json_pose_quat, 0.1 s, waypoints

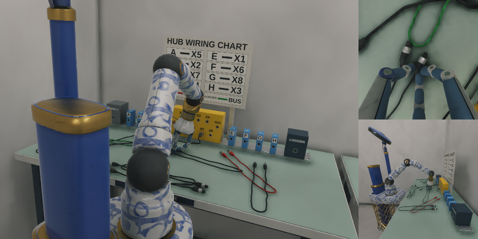R 542 230 16, -13 22 -97, 99 11 -11, 7, tips 0 -15 147, 7 9 144, -5 7 143. Base. Camera -481 -431 545, 80 51 -31, 55 -83 6
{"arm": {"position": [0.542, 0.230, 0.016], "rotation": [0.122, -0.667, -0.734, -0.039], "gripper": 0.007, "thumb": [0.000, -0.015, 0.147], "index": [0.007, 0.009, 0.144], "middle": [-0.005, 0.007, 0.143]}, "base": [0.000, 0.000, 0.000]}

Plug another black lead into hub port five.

{"arm": {"position": [0.542, 0.230, 0.027], "rotation": [0.121, -0.666, -0.735, -0.044], "gripper": 0.000, "thumb": [0.000, 0.002, 0.138], "index": [-0.004, -0.002, 0.136], "middle": [0.004, -0.002, 0.136]}}
